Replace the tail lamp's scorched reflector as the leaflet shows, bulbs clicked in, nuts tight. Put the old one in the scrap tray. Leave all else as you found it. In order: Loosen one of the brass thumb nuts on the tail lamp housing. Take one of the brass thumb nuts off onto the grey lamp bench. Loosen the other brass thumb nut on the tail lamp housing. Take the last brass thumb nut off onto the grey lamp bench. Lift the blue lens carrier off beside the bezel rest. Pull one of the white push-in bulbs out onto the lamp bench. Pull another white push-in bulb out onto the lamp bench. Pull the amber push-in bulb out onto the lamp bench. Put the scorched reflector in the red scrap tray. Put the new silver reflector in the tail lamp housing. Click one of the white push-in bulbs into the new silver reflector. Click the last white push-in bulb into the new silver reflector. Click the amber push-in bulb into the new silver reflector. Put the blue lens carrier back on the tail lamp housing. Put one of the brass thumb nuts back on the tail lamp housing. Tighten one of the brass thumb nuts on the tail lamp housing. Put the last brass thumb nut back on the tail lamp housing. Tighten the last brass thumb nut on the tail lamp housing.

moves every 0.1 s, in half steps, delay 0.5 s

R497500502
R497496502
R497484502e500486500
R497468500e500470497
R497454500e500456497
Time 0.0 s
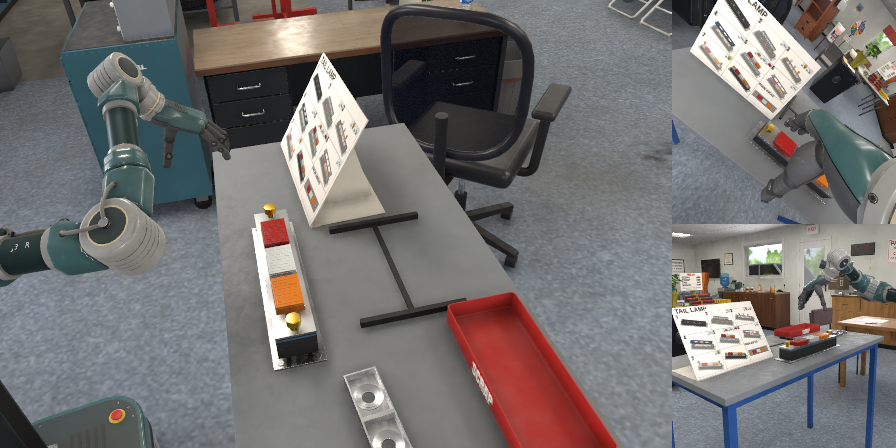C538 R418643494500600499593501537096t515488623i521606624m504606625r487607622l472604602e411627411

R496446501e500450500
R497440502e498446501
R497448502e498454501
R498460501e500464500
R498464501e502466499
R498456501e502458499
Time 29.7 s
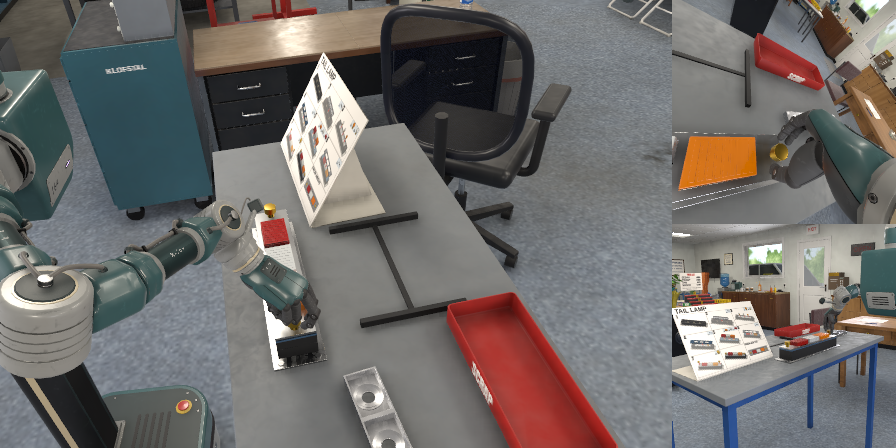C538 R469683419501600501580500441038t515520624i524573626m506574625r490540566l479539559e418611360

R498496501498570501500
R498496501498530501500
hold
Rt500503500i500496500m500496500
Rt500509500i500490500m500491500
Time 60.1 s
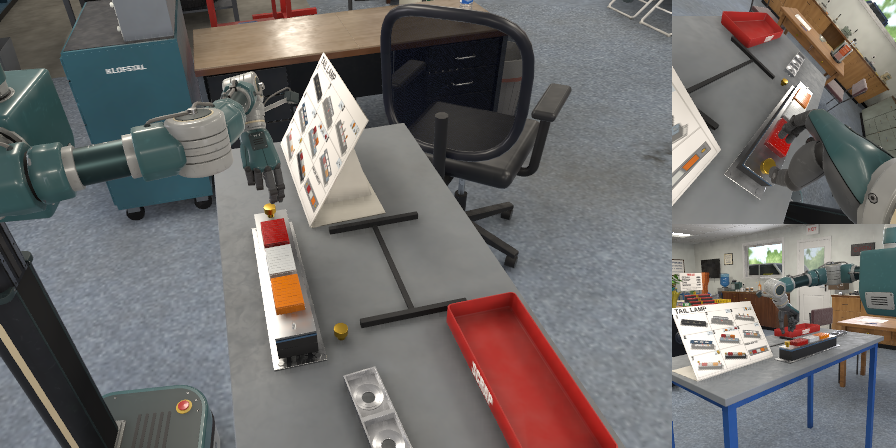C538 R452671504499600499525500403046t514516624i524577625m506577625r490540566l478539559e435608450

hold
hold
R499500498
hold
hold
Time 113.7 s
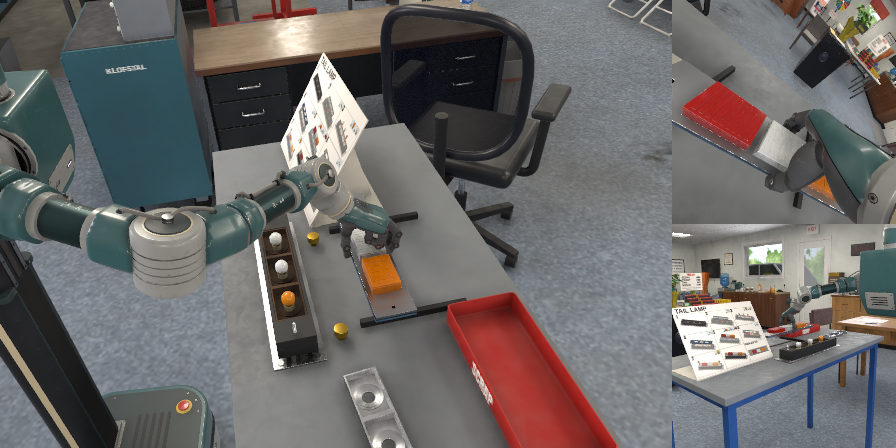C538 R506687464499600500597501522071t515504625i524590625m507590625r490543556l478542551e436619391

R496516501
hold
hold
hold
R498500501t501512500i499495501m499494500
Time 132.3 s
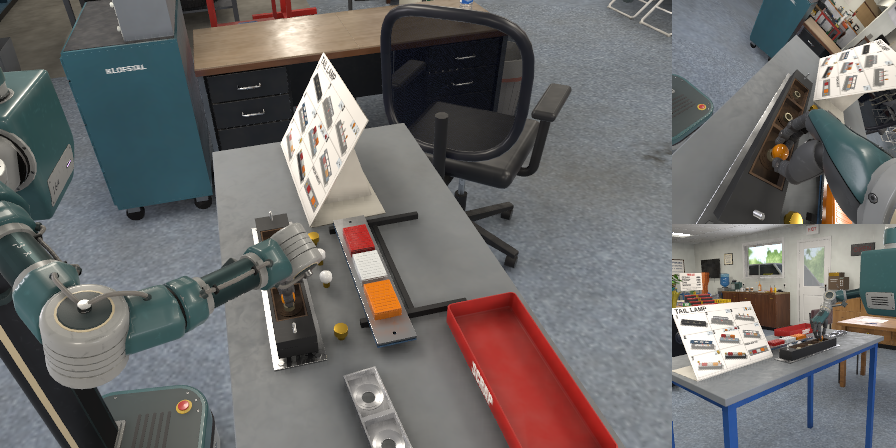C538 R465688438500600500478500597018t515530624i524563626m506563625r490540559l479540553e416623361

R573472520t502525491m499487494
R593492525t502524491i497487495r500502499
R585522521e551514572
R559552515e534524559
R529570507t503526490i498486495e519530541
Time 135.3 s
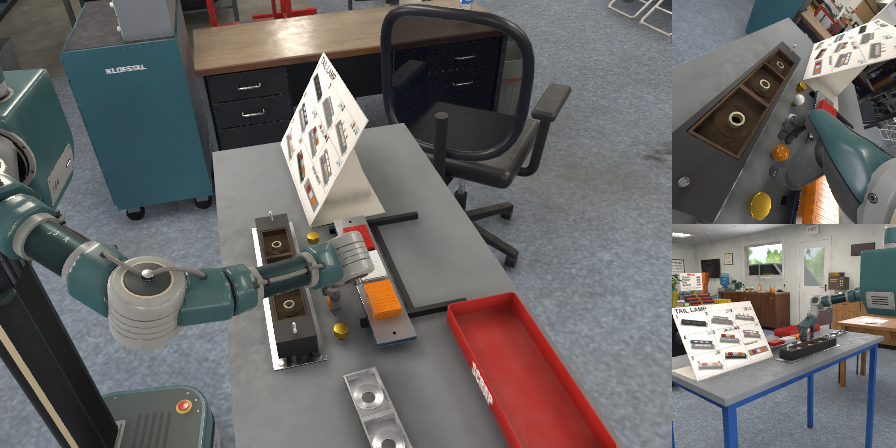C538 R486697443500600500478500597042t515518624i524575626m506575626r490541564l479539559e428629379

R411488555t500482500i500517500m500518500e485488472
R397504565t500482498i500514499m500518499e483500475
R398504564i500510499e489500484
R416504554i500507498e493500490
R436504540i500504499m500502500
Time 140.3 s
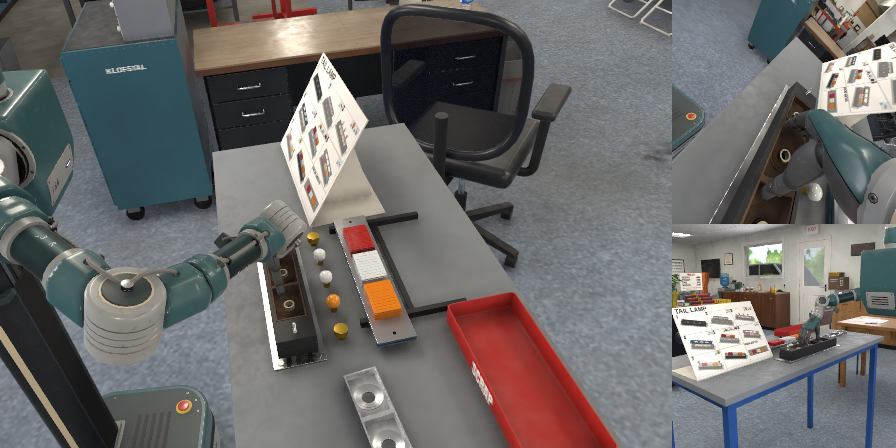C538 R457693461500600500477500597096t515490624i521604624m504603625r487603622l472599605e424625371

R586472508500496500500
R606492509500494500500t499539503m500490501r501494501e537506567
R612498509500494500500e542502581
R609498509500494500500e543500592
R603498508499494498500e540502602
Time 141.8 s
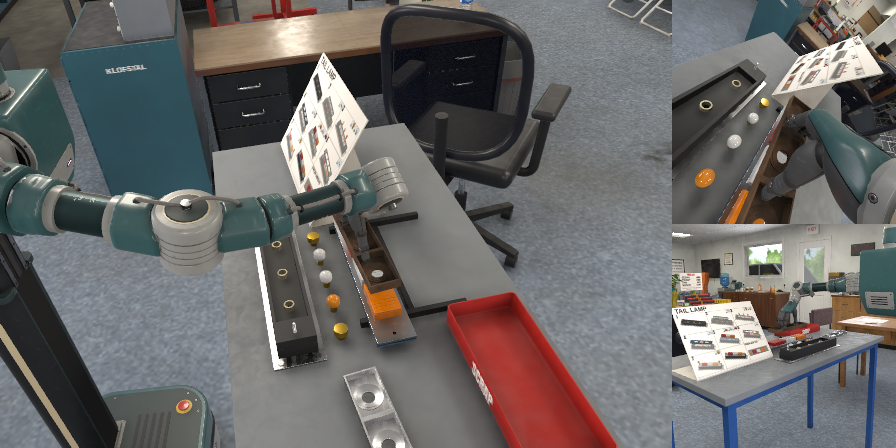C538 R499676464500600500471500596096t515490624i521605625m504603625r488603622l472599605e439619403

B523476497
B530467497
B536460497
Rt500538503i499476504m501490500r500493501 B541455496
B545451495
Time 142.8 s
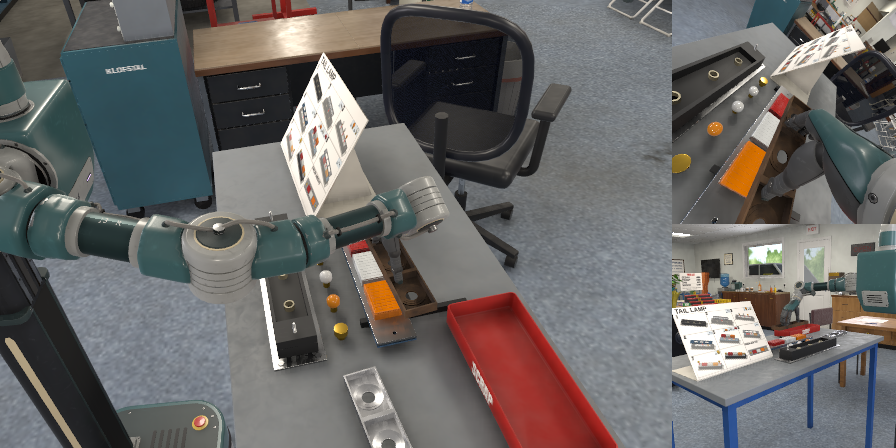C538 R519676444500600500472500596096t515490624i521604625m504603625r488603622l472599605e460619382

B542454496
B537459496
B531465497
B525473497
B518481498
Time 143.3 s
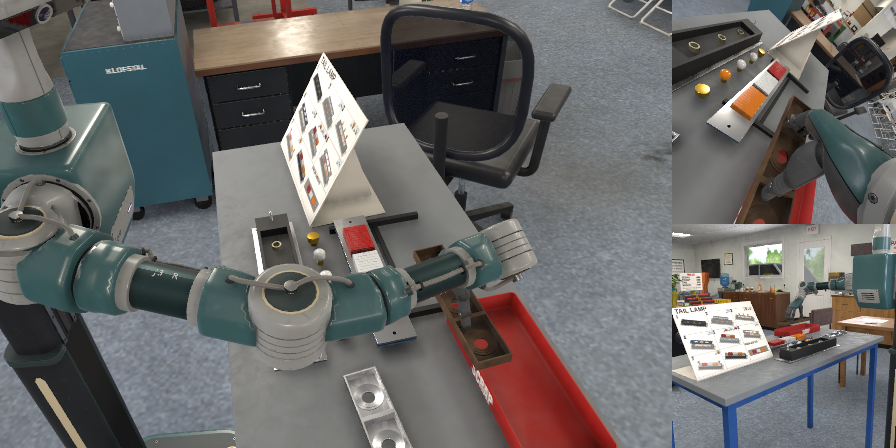C538 R548676413500600500475500597096t515490624i521604625m504603625r488603622l472599605e485619355

B510490498
hold
hold
hold
hold
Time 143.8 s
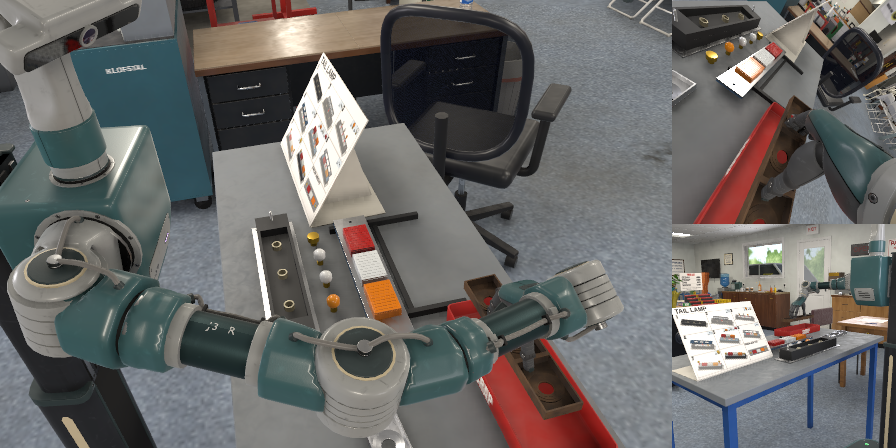C538 R564676396500600500476500597096t515490624i521604625m504603625r488603622l472599605e500619338

hold
Rt500538503i499477504r501492502
hold
hold
R499518506m500491501r501493501
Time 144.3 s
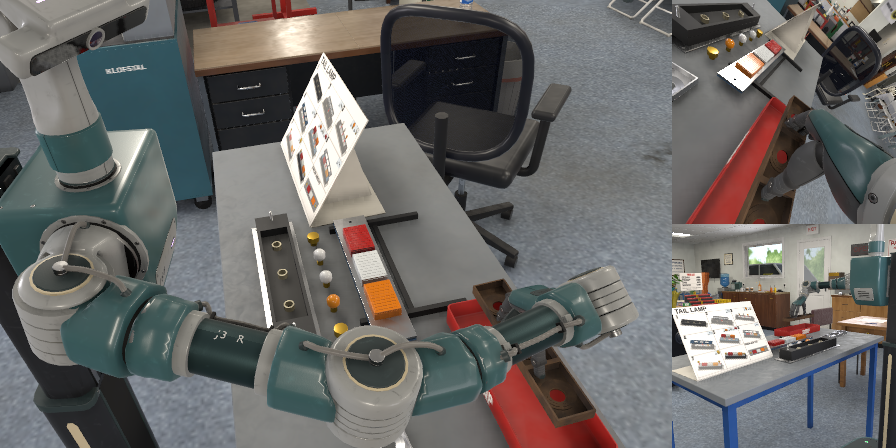C538 R564676396500600500476500597096t515490624i521604625m504603625r488603622l472599605e501619338

R502542510500502500500
R505570514500504500500
R504582512
R500580507
R498566504
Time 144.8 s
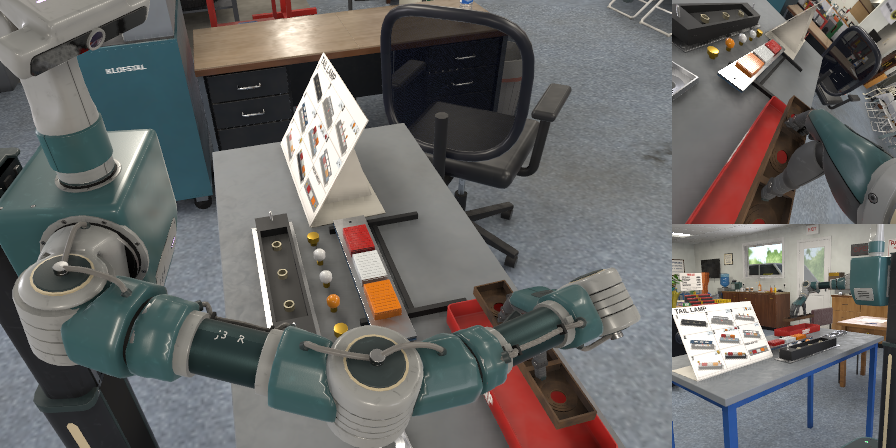C538 R564676395500600500476500597096t515490624i521604625m504603625r488603622l472599605e501620338

R497546502
R496534501
R496518501
hold
hold
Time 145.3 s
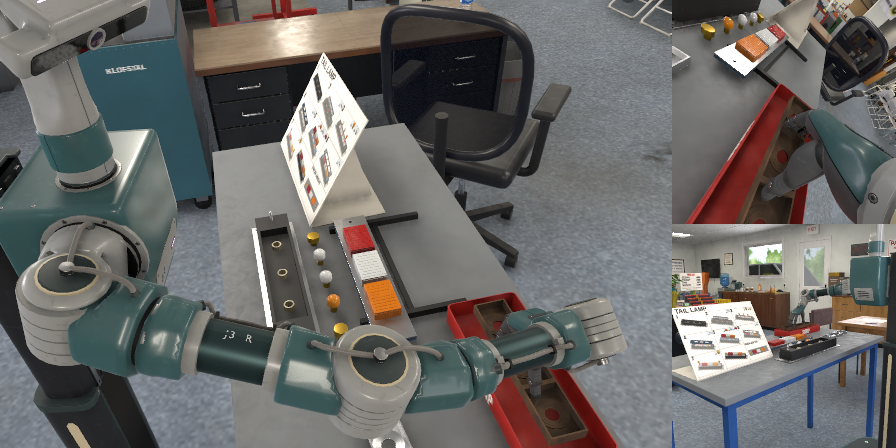C538 R566694397500600500478500597096t515490624i521604625m504603625r488603622l472599605e501629347

R496500501500502500500t500528504i499483504m501493501r500495501
Rt500509502i500494501m500498500r500498500
Rt500499500i500499500m500501500r500501500l500501500
Rt500499500i500501500l500502499
R496500501t500499499m500503500r500503500l500502498
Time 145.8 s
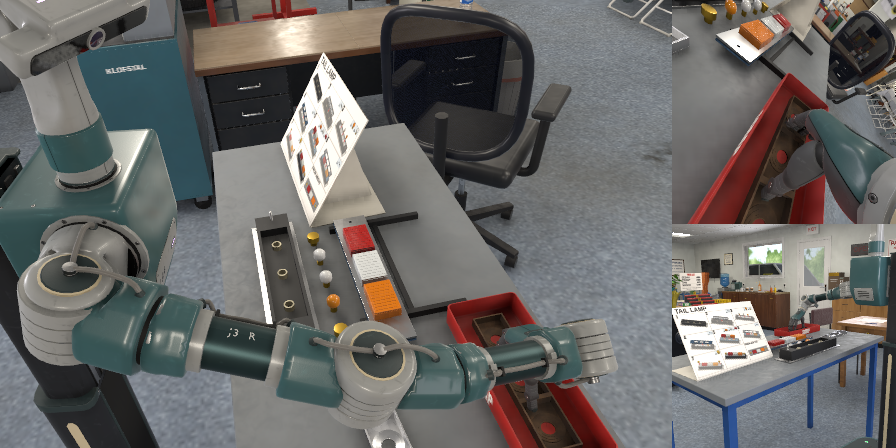C538 R566700397500600500477500597096t515490624i521604625m504603625r488603622l472599605e500632350

Rt500500499i500503499m500503499r500503499l500503498
Rt500496497i500507496m500507497r500507497l500507496
Rt500490495i500514492m500510495r500510495l500511493
Rt499490494i500509494l500510493
Rt500496498i500506496r500505497l500506496
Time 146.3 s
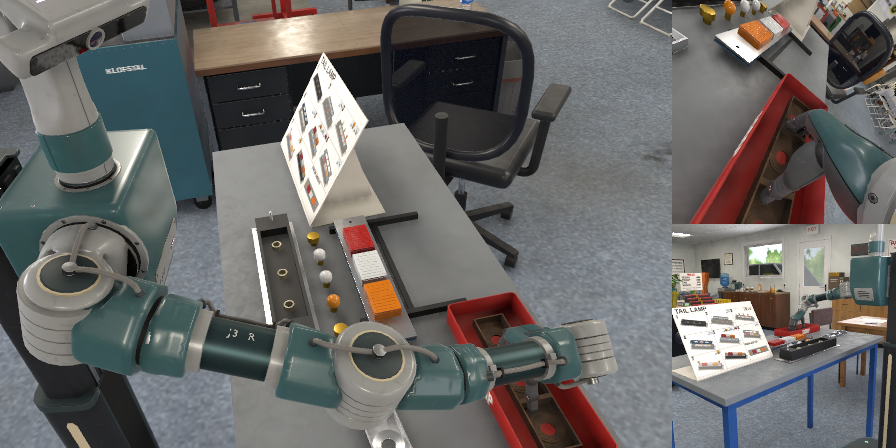C538 R566700397500600501478499598096t515486622i521605624m504604625r488604622l472600604e500632350

Ri500500499
hold
Rt501501500
hold
R497494502t500501500
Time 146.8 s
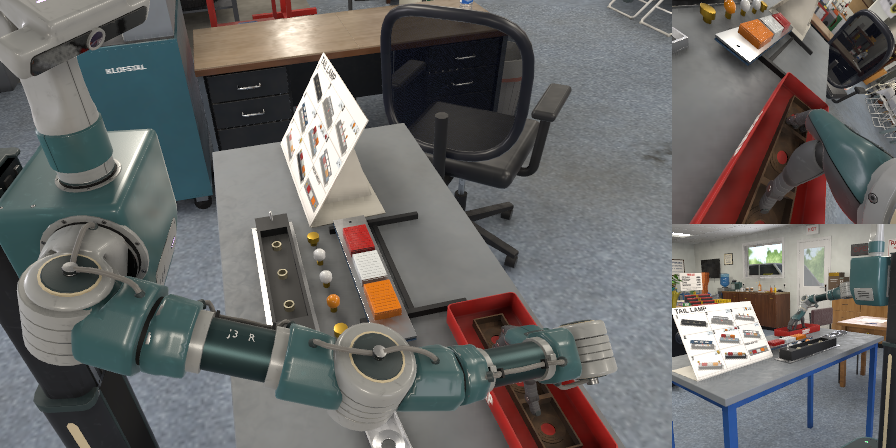C538 R566701397500600500478500598096t514476617i521615619m504615620r488615617l472612596e500632350

R497484502
R497470502
R496458501e506476484
R494448499
R489434498
R481424494
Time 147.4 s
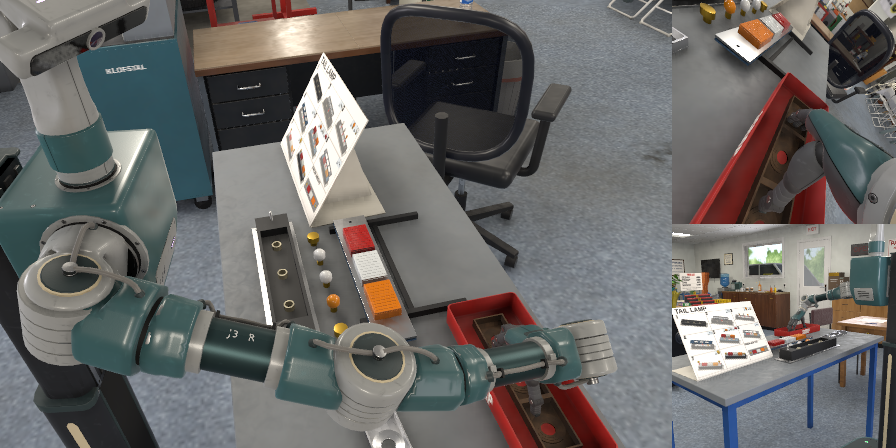C538 R566700397500600500478500598096t515479618i521615619m504616620r488616616l472613596e500631349

R453438479500498500500
R423466464500496500500e470484391
R403488453500494500500
R399496454500494500500
R399500454
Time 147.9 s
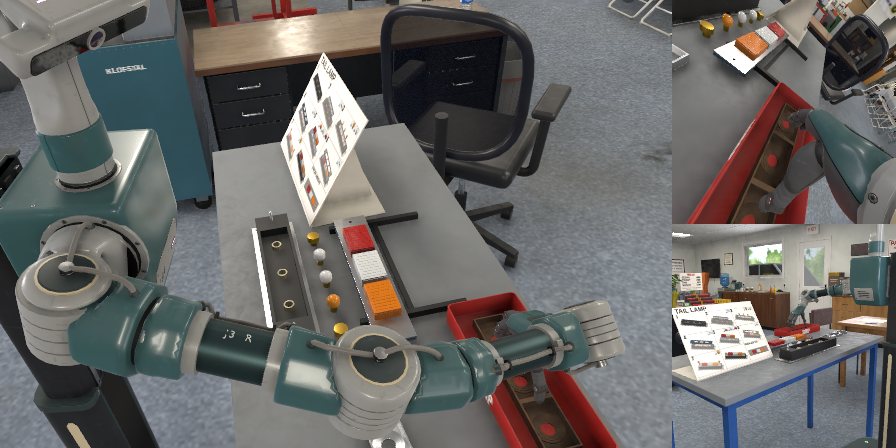C538 R565688397500600500478500598096t515479618i521615619m504616620r488616616l472613596e501624340

R400502455500496503500e444496413
R401500452500494503500e441494419
R401500452501494502500e441490427
R401500452500494500500
R402504454
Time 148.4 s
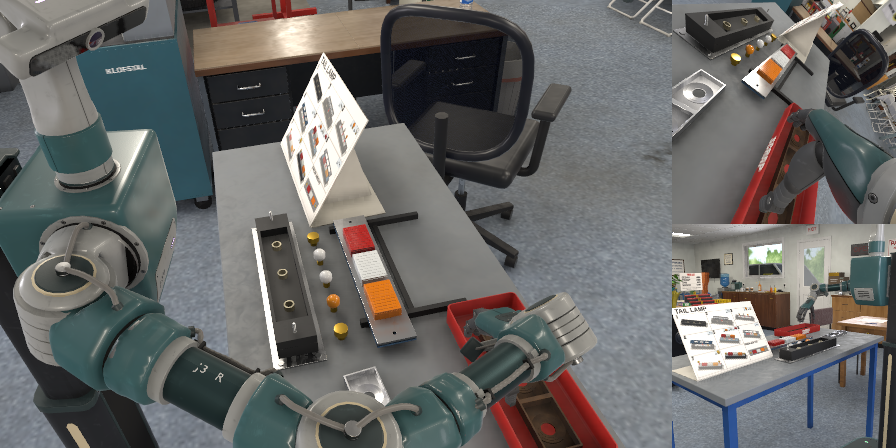C538 R546681387501600500475500597096t515479618i521615619m504616620r488616616l472613596e490622312

R406516456500494503500
R416530461
R444544476
R473548490500498500500
R492534499
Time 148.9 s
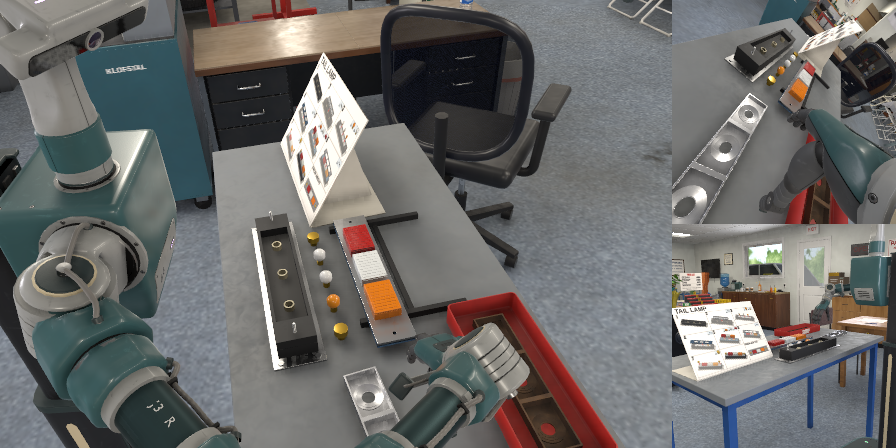C538 R521681375501600500471500596096t515479618i521615619m504616620r488616616l472613596e474620293

hold
hold
hold
R498516504500502500500
R497532507e506506505
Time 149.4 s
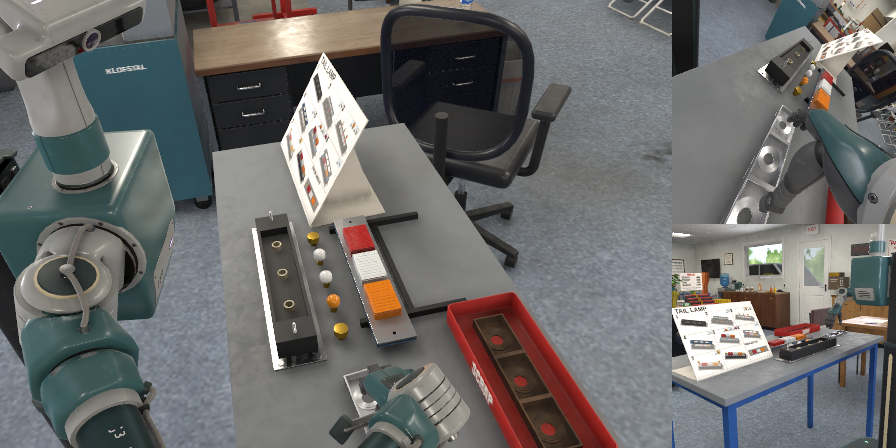C538 R507690367500600500468500595096t515479618i521615619m504616620r488616616l472613596e466623287

R497542510500502500500
R500536507499502498500
R498534504
R497526502
R497516502
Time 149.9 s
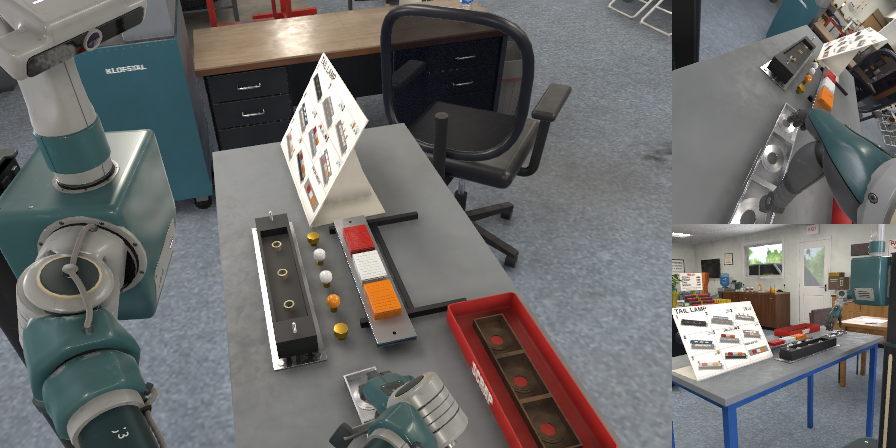C538 R507694368500600500469500595096t515479618i521615619m504616620r488616616l472613596e466624288

R497504502500500500500
hold
R498498501t500502502i500495503m500496502r500497502l500498502
Rt500507505i500490506m500491505r500492505l500492505
Rt500511506i500486506m500487505r500488505l500490507
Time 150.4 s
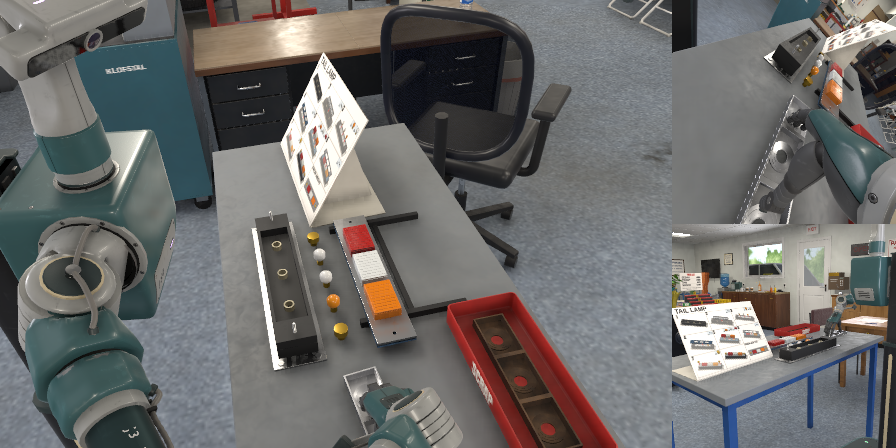C538 R507702369500600500469500595096t515479618i521615619m504616620r488616616l472613596e467626289

Rt500512505i500487504m500488503r500488503l500491506
Rt500507503i500499501m500495501r500490501l500493504
Rt501502501m500495500l500498501
Rt501515504i500494502m500498500l500497501
Rt501529506i500485504m500493501r500496501
Rt500542505i500479504m500490501r500494501
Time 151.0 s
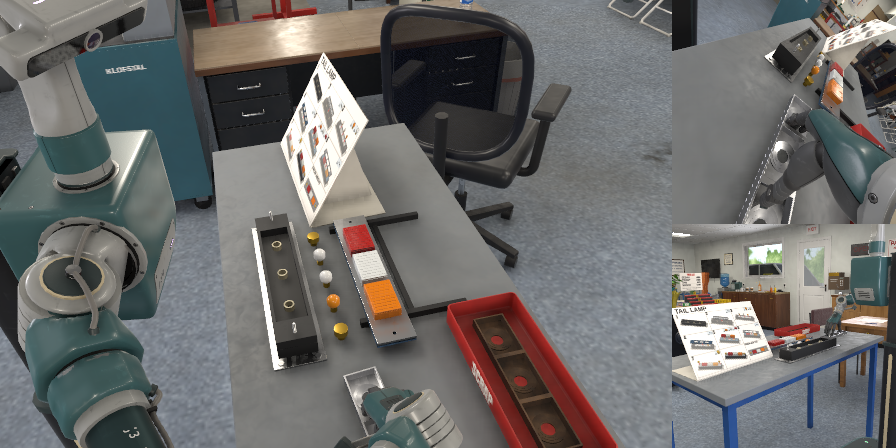C538 R507701369500600500469500595096t515485622i521604625m504603625r488604621l472603603e467626289

hold
R497500502i499480504m500489500l500500501
R497488502
R497472502
R500454503
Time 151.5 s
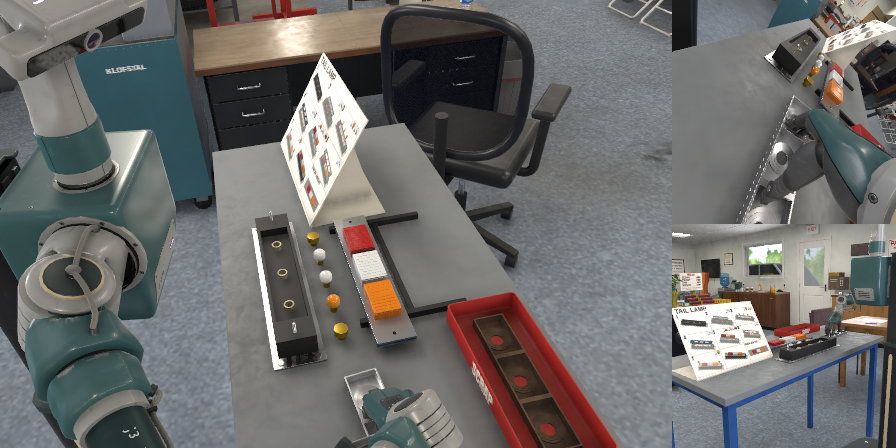C538 R507701368500600500469500595096t515487623i521603625m504601626r488601621l472598605e467626289

R498440504
R498422504
R502408506
R518414522500504500500e516468506
R537432542500508500500
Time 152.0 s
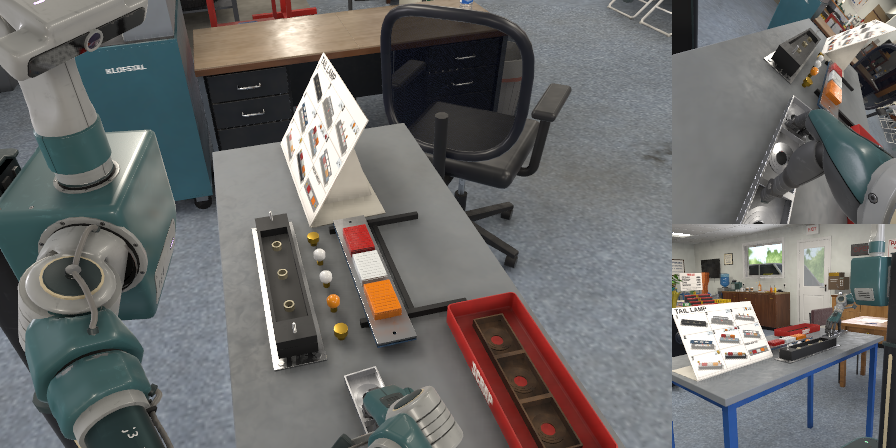C538 R507698368500600500470500595096t515488623i520603625m504601625r487601621l472598606e467624288

R559462566500510500500
R572486579500512500500
R580498586500514500500
R577498582500514500500t499540504r501493501
R564496570500512500500e555498564
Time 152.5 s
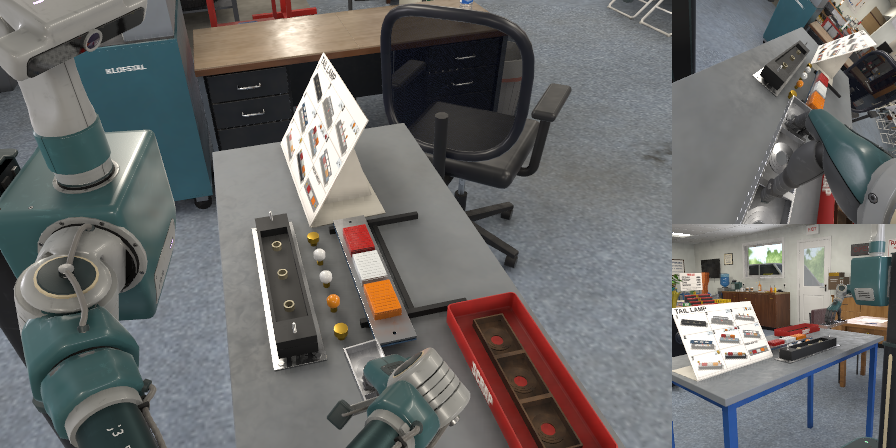C538 R510678372500600500472500596096t515488623i520603625m504601625r487601621l472598606e469618289

R547498553500510497500
R525498529500506497500
R506500513
hold
hold
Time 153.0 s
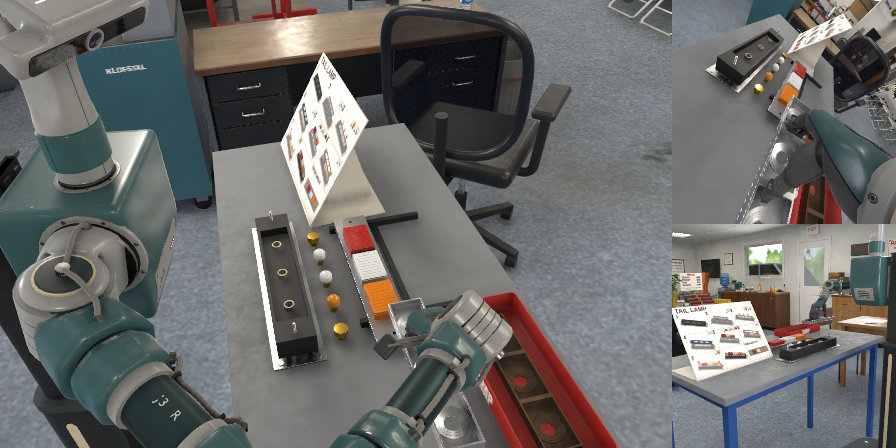C538 R527676390499600500481500598096t515488623i520603625m504601625r488601621l472598606e486619306

B498502500
B493508501
B486516503
B477525504
B470532505
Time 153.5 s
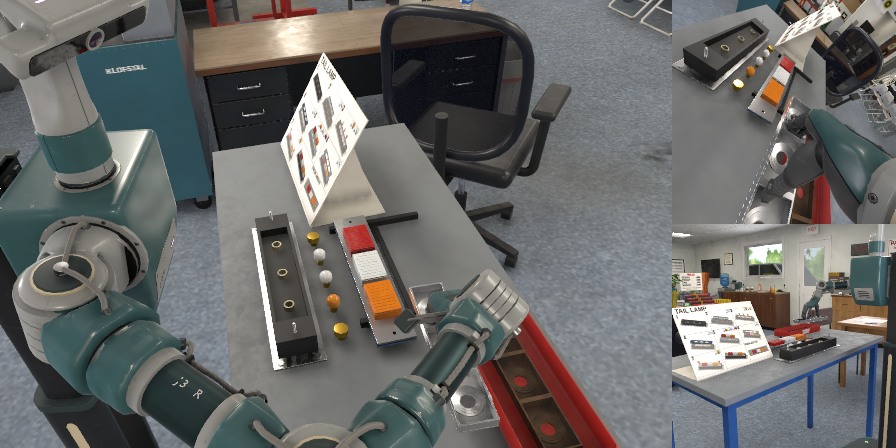C538 R532676395500600500485500599096t515488623i520603625m504601625r488601621l472598606e489619309

Rt498539504r500493501 B463539506
B459545507
B455549507
B453552508
B451553508
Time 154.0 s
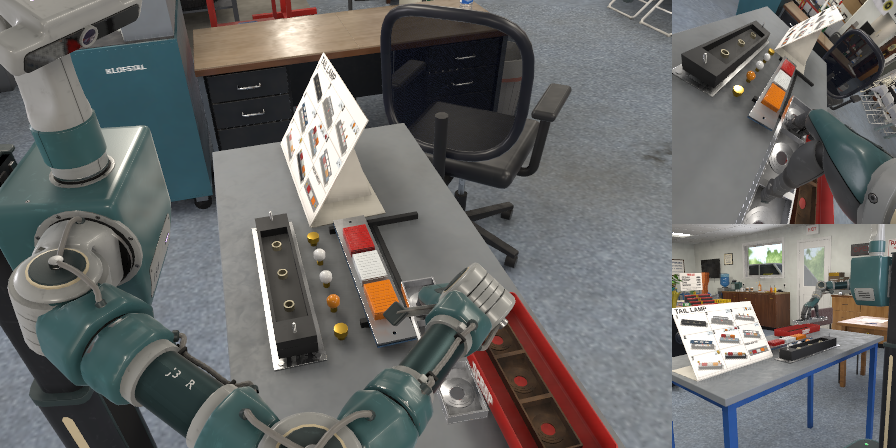C538 R526676403500600500484500599096t515488623i520603625m504601625r488601621l472598606e481619318

B450553508
B452552508
B455549508
B459545507
B464539506
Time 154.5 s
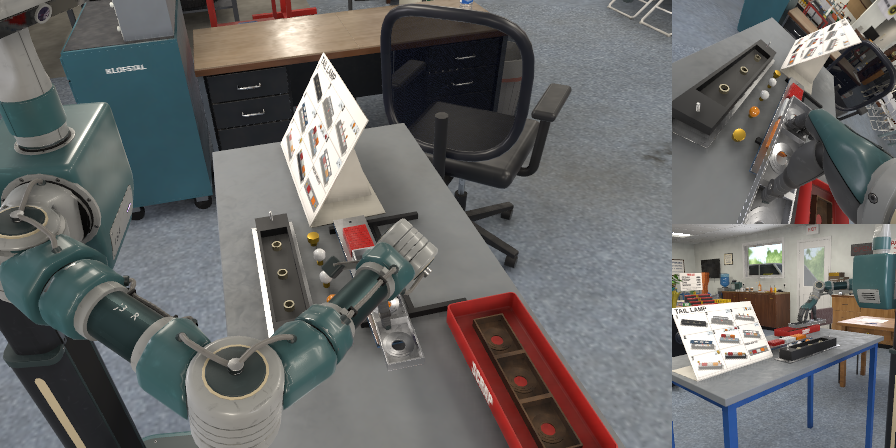C538 R503676428500600500481500598096t514488623i520603625m504601625r487601621l472598606e459619343

B470532505
B477525504
B485517502
B493508501
hold
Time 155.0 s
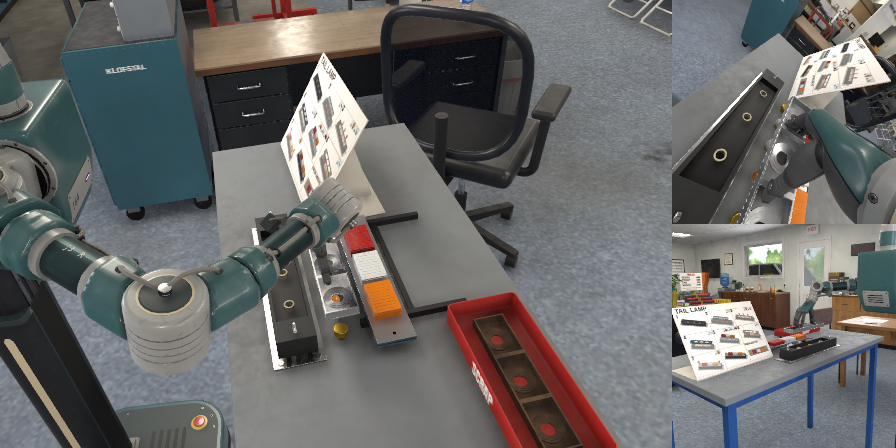C538 R477676454500600500479500598096t514488623i520603625m504601625r487601621l472598606e437619367

hold
R497498500t500538504
hold
hold
hold
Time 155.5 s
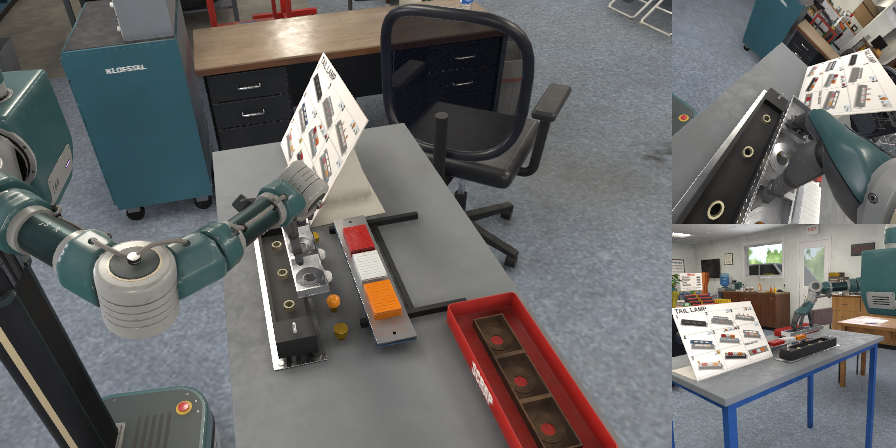C538 R468676464500600500478500598096t514488623i520603625m504601625r487601621l472598606e430619375

hold
hold
R486508500500500497500
R471520501503500493500
R456532499503500490500
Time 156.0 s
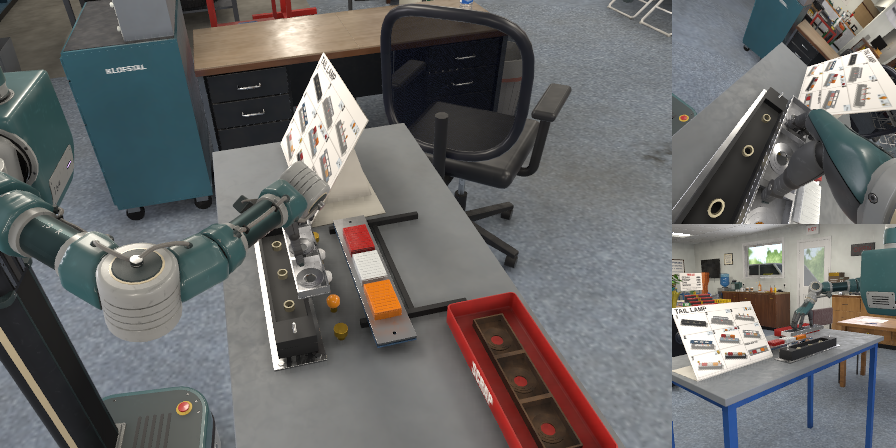C538 R468676463500600500478500598096t514487623i520602625m504601625r487601621l472598606e430619374

R450538498505500489500
R453536499505500489500
R461530500504500492500
R477524502
R490524500
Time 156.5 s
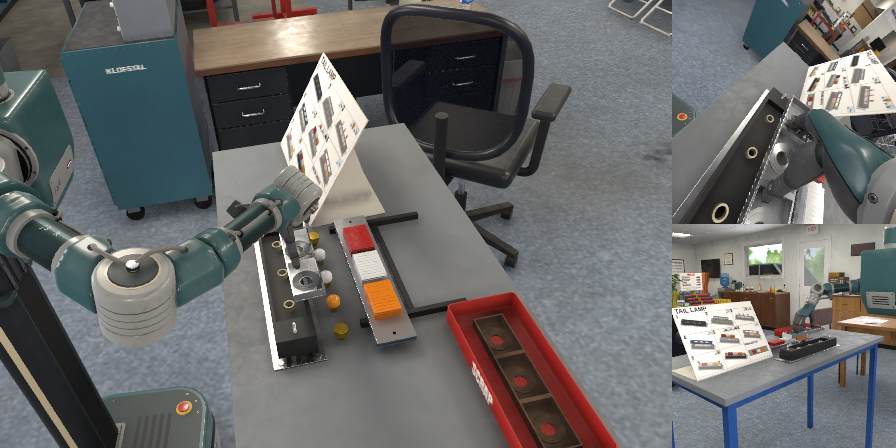C538 R464680463503600501478499598096t514487623i520602625m504601625r487601621l472598606e428621371

R498518501
R498510501
R496504498
R493502493
R490500490
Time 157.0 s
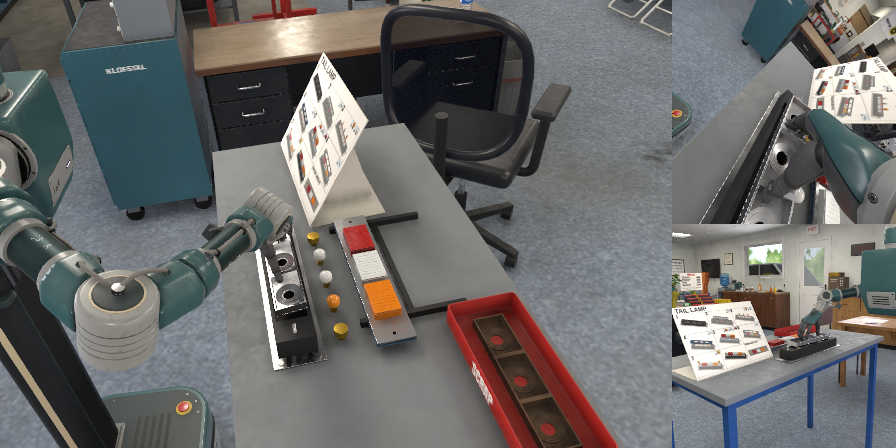C538 R456688463509600504478498598096t514487623i520602625m504601625r487601621l472598606e424624367

R491500491
R494502495496500505500e504492502
R498502497492500513500
R500502500490500517500t502536504m502488501r501492502
R500502503490500517500
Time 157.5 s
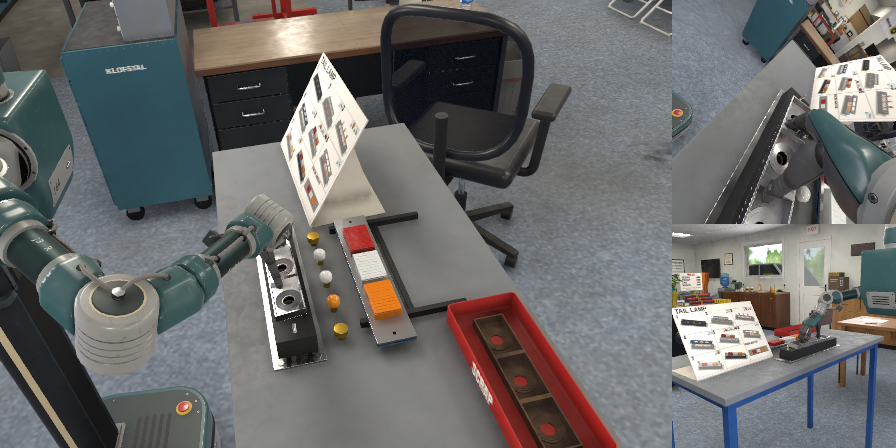C538 R456689461509600505478497598096t514488623i520603625m503601625r487601621l472598606e423625366

R501506504
R500510507
R499508506r500494501
hold
hold
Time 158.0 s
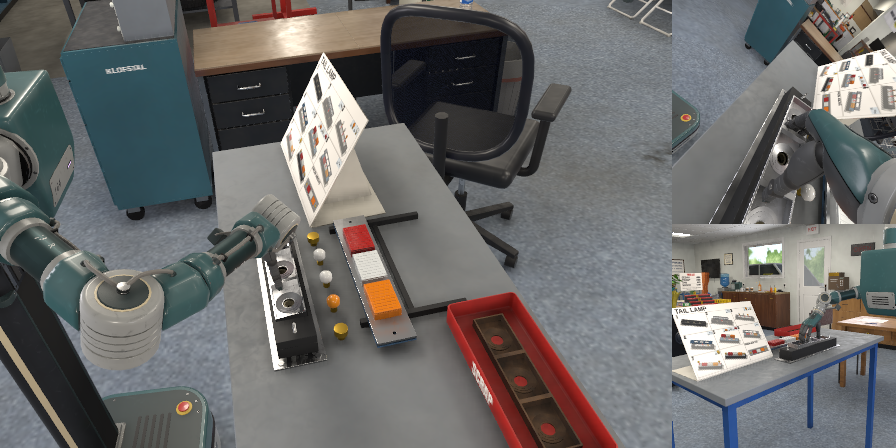C538 R456690461499600500479499598096t513488623i520603625m504601626r487601622l472598606e425624369

hold
hold
hold
R500498503
hold
hold
